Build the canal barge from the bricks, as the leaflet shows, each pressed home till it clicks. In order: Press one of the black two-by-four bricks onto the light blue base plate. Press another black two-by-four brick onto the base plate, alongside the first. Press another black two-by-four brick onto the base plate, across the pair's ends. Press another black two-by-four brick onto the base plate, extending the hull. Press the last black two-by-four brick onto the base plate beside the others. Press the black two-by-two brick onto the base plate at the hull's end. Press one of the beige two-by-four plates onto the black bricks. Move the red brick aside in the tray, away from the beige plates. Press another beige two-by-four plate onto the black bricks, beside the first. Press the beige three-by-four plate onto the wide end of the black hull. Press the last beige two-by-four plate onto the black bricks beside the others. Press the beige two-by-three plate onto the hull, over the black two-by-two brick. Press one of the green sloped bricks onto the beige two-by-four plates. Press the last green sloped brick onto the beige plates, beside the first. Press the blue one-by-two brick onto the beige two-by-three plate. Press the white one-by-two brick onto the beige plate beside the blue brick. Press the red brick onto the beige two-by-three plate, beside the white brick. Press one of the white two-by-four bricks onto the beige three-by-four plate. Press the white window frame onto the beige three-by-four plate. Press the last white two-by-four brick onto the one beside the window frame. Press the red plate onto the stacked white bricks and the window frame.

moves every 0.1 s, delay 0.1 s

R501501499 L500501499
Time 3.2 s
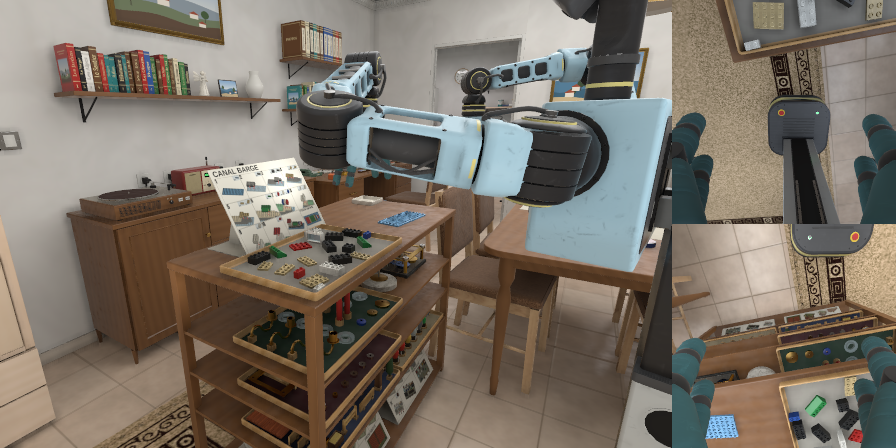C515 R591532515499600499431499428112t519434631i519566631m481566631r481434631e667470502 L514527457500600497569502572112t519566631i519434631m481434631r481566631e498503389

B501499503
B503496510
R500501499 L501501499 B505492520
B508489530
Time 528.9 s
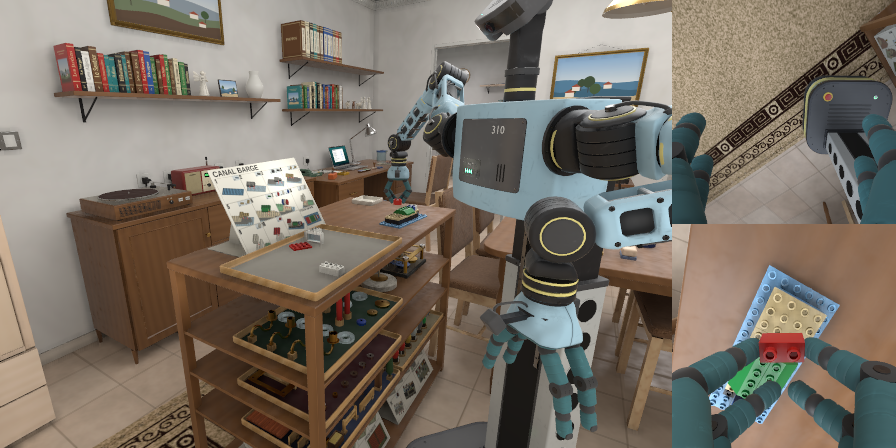C515 R561578620499600500403499523027t518477631i519520631m481511628r481490628e586471566 L567583357503600499471502596112t519566631i519434631m481434631r481566631e633509335

R535497539501523500500
R535498537501521500500t500506499i500490497m500499500r500501500
R534499536501519500500
R532500533501517499500r500501499
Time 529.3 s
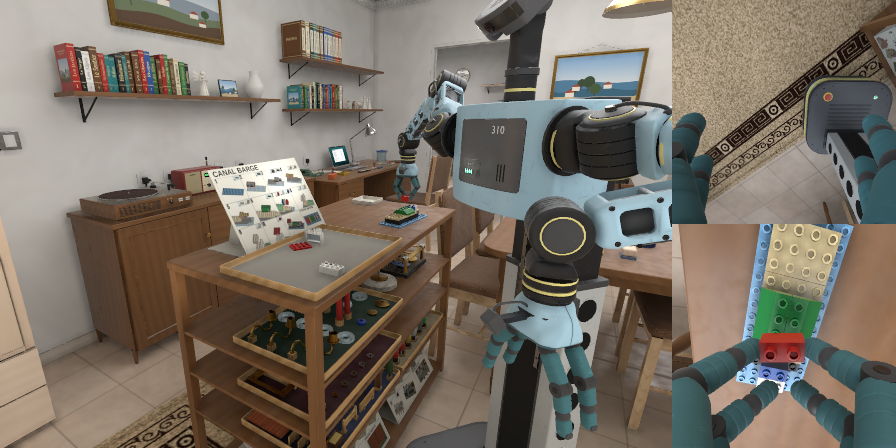C515 R572577633499600500411499546027t518477631i519521631m481512629r481488629e588477569 L567583357503600499471502596112t519566631i519434631m481434631r481566631e633509335

R529500531501515499500i500491497m500501500
R526502527501512499500t500505498i500492497r500498500
R523505523501510499500t500504499i500493498m500502501
R519510517501507499500i500492498r500498501
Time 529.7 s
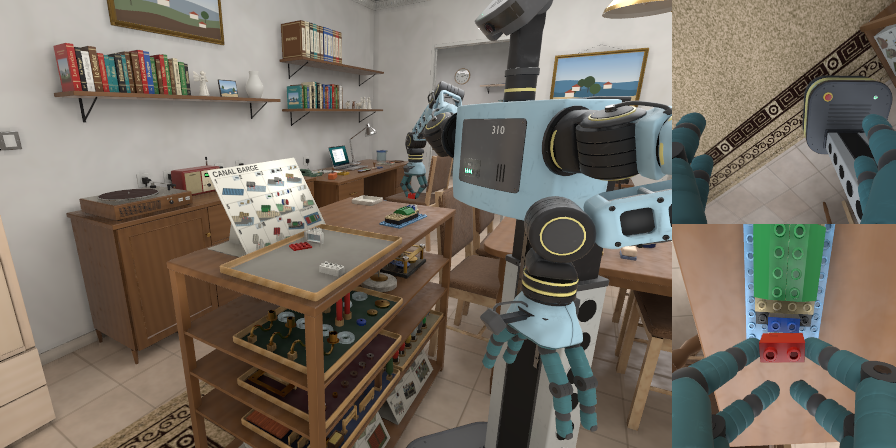C515 R581577644499600500420499560027t518477631i519521631m481513629r481488628e588485573 L567583357503600499471502596112t519566631i519434631m481434631r481566631e633509335

R514515511501505500500t500507499i500489497m500498500r500502500
R508518505t500508498i500488496m500496498r500503499
R504519501
R501517498t500506499i500490497m500500499r500501500
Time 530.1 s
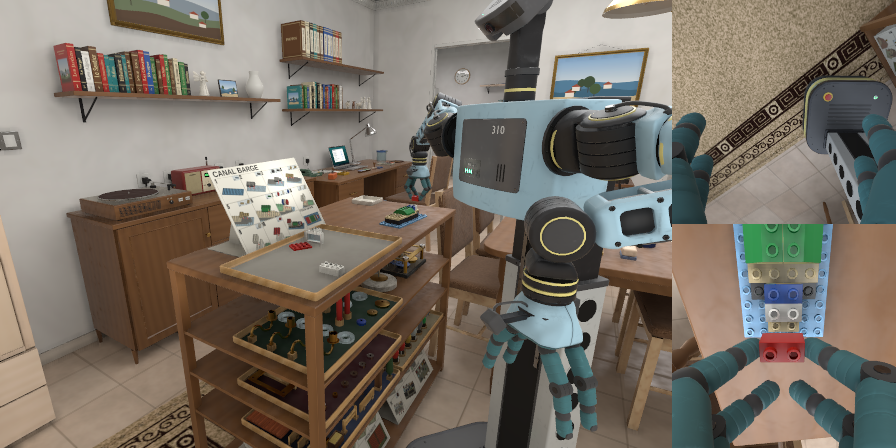C515 R586582649499600500423499564027t518477631i519520631m481511628r481489628e587493576 L567583357503600499471502596112t519566631i519434631m481434631r481566631e633509335

R499515497t500505499i500491498m500502501r500498501
R499510496i500492498m500503502
R499507495t500505499i500493498m500503502r500497501
Rt500504499m500503501r500497501
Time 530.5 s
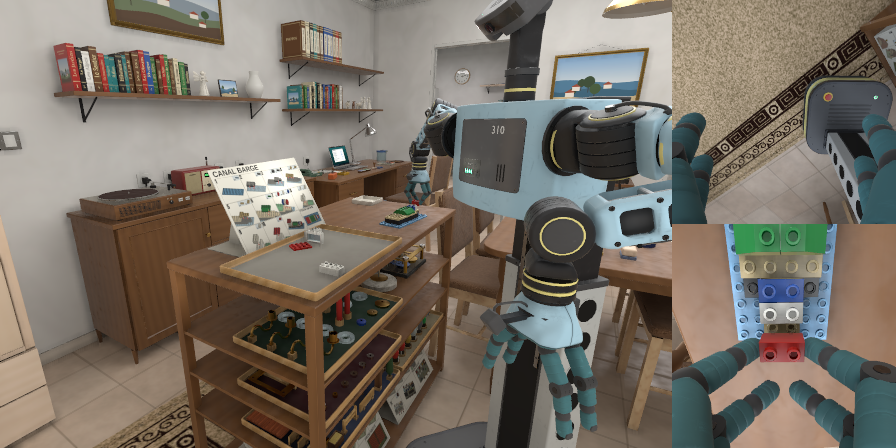C515 R586587650499600501423499564027t518477631i519520631m481512629r481488629e587498577 L567583357503600499471502596112t519566631i519434631m481434631r481566631e633509335

Ri500494498
R500500494i500495498m500502500r500498500
Ri500494498
Ri500493498m500500499r500500499
Rt500505498i500491497m500498499r500502499
Rt500506498i500489497m500496499r500504499
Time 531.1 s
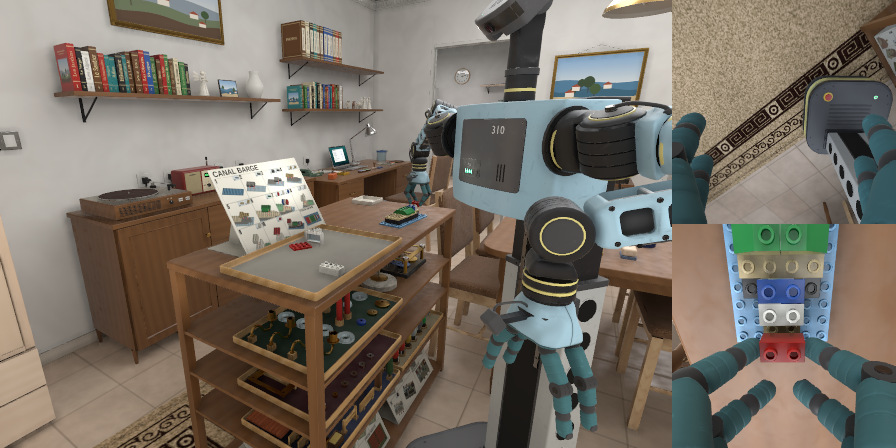C515 R586588649499600501423499564028t518477631i519521631m481515629r481486629e587498577 L567583357503600498471502596112t519566631i519434631m481434631r481566631e633509335

Rt500507498i500488496m500495499r500505499
R500498494t500509497i500486495m500494498r500506498
Rt500509498
R500498494t500508498i500488496m500499499r500501499
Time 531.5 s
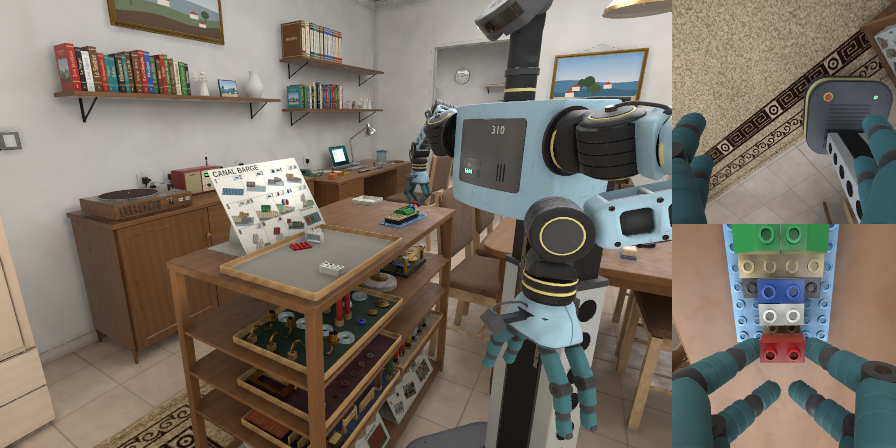C515 R586588649499600501423499564027t518478631i519520630m481510628r481490628e587498577 L567583357503600498471502596112t519566631i519434631m481434631r481566631e633509335

Rt500507498m500501500r500499500
Rt500506498i500490497m500503501r500497501
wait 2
R498500493499501499500t500508498i500488496m500499500r500501500
R496502491t500509498i500486495m500497499r500503499e500516503
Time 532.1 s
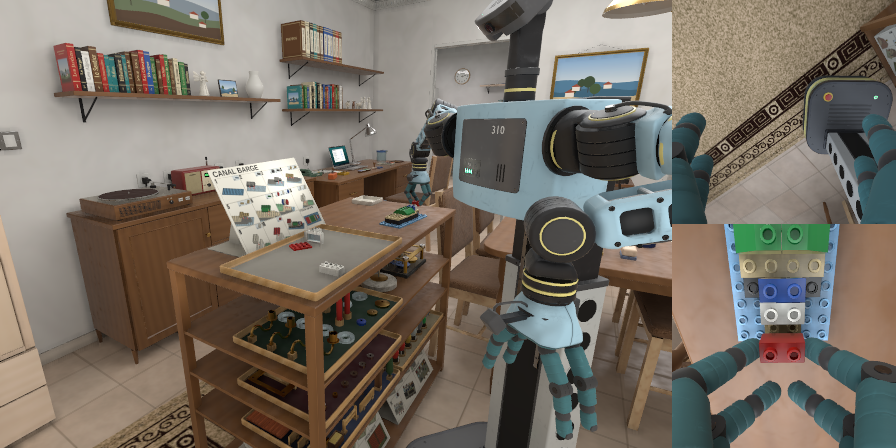C515 R586587649499600501423499564027t518477631i519520630m481511628r481490628e587498577 L567583357503600498471502596112t519566631i519434631m481434631r481566631e633509335

R495503490498501499500m500496499r500504499
R495504490m500498499r500502499
R496504491t500508498i500487496
Rt500507499i500488497m500502501r500498501
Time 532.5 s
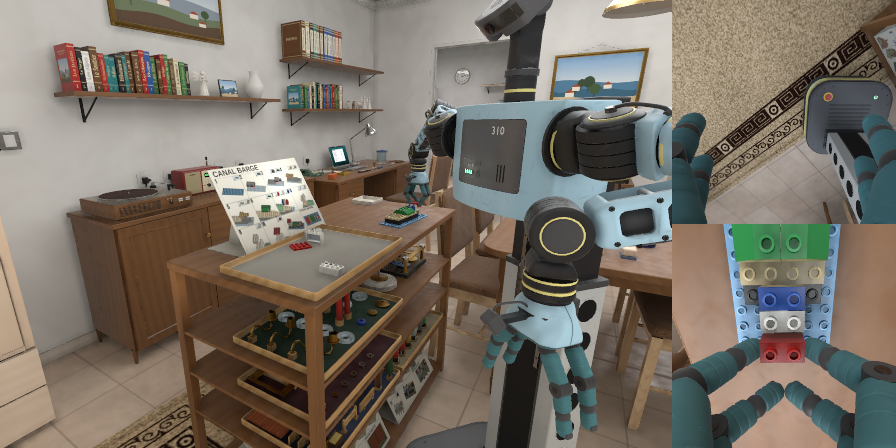C515 R585588648500600499424501565026t518478631i519520630m481508627r481492627e587499577 L567583357503600498471502596112t519566631i519434631m481434631r481566631e633509335

R499503493i500489497m500503501r500497501
R500503494t500506498i500490497
Rt500505498i500491497m500503501r500497501e503519503
Rt500504499i500493498m500504502r500496502
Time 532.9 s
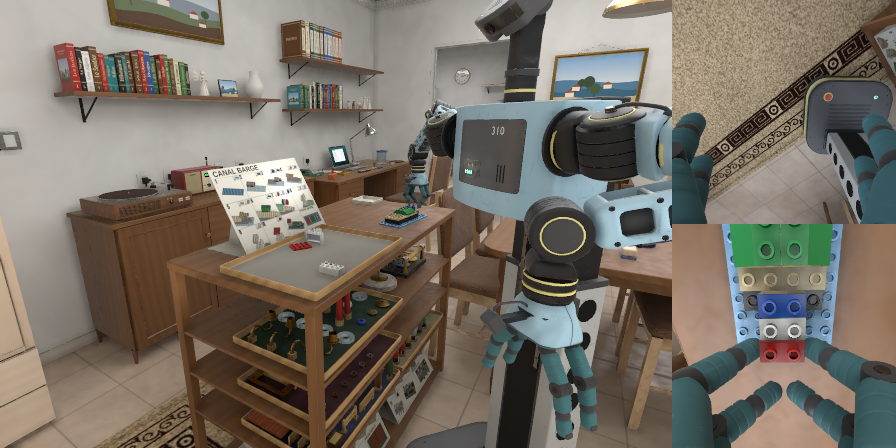C515 R585589648500600499424501565027t518477631i519520631m481510628r481490628e587499577 L567583357503600498471502596112t519566631i519434631m481434631r481566631e633509335

R499501495t500505499i500491497m500502501r500498501
Rt500507498i500488496m500498499r500502499
Rt500508498
hold
